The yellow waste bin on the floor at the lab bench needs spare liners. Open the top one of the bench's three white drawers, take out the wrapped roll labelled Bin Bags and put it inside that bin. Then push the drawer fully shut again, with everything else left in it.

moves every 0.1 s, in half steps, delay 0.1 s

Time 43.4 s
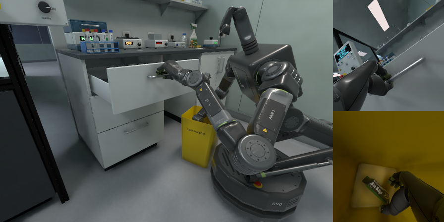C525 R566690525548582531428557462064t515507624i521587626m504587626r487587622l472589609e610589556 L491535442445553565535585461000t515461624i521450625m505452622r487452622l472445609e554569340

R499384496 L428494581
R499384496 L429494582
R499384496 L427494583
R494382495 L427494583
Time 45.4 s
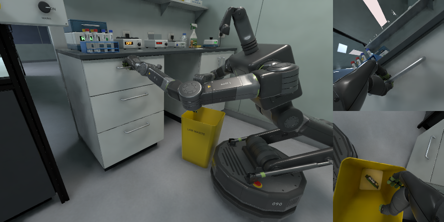C525 R561612522549581531428558462064t515507624i521587626m504587626r487587622l472589609e603560578 L439535500445553564535585460000t515460624i521452625m505454621r488456620l472446609e522546401

L499490504
hold
hold
L502498499l500501500
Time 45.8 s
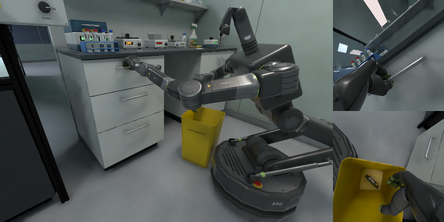C525 R561612522549582531428558462064t515507624i521587626m504587626r487587622l472589609e603560578 L438535501444553564535585461000t515459623i521453625m505453621r489458619l472447609e522546401

hold
Lt506462478
Ll501502499
L501496498500500500500
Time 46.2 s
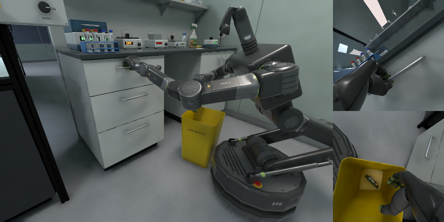C525 R561612522549581531428558462064t515507624i521587626m504587626r487587622l472589609e603560578 L438535501444552565535585461000t515459623i521452625m505453621r489458619l472447609e522546401

hold
hold
L502496499
L503496497500500500500
hold
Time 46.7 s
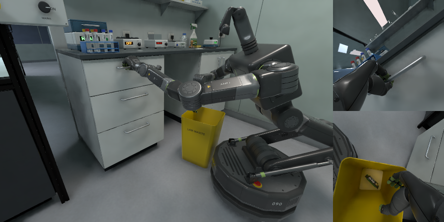C525 R561612522549581531428558462064t515507624i521587626m504587626r487587622l472589609e603561578 L438535501444552565535585461000t515459623i521452625m505453621r489458620l472447609e522547401

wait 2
Lt506466481i497520490m500503499
Lt502483493i499510496m500501499l500501500
Lt500501500i500501500m500499500r500499500l500499500
Li499500500
Lt499501500i499499500m500498500r500498500l500498500
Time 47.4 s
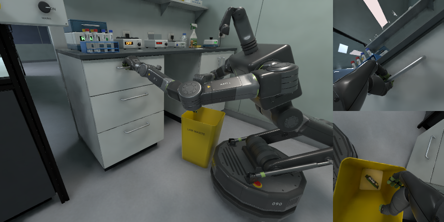C525 R561612522549581531428558462064t515507624i521587626m504587626r487587622l472589609e603561578 L438535500444552565535585461000t515460623i523450626m505453621r489458620l472447609e522547401

Lt500500499i500495501m500497500r500497500l500497500
Lt500502499i500495500m500496500r500496500l500496500
Lt500510500i500485499m500488503r499487501l500492500
Lt500518501i501477497m500481504r499477502l499486500
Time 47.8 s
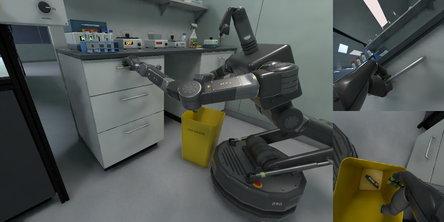C525 R561613522549581531428558462064t515507624i521587626m504587626r487587622l472589609e603561578 L438535500444552565535585461000t515462623i521448626m505450621r489454619l472444609e522547401

Lt500515501i500480498m500483503r500481502l500486500
Lt500508501i499490500m500489502l500490500
Li499495501m499493501r500492500l500494500
L502496501i499495501m499494501l500497500
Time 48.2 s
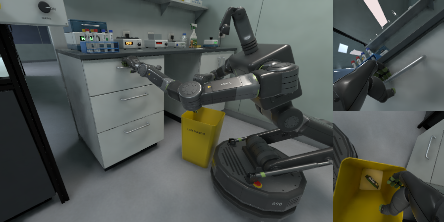C525 R561612522549581531428558462064t515507624i521587626m504587626r487587622l472589609e603561578 L438536500444552565535585461033t515479624i521431624m505432624r488433622l472428609e522547401

Li500494501m499494501
Li500494502m499493502
L501494502i500493502m500492502
L501488504499500498500
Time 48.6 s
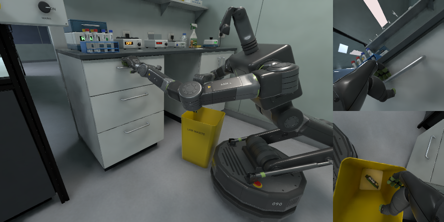C525 R561612522549581531428558462064t515507624i521587626m504587626r487587622l472589609e603560578 L439535500444552565535585461034t515479625i521431625m504431624r488427621l472425609e522547400

L510484497i500492502m500492502
L521478485i500491502m500491502
L536476466i501492501m500493501
L546472446i500500499m500501500
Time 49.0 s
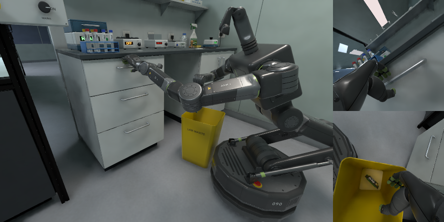C525 R561613522549581531428558462064t515507624i521587626m504587626r487587622l472589609e603560578 L441533498445553565535585461041t515479625i521423627m504423626r488427621l472425609e522548399

L558472430i500504499m500505499
L564476424i500505499
L559484434
L542490454
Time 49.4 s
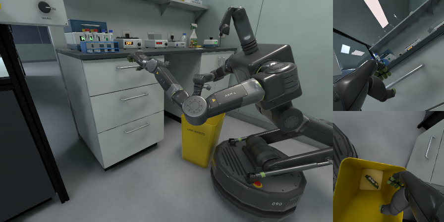C525 R561612522549581531428558462064t515507624i521587626m504587626r487587622l472589609e603561578 L452529485444553564535585461037t515479625i521427625m504427625r488427621l472425609e525557387

L524494476
L511496488
hold
hold
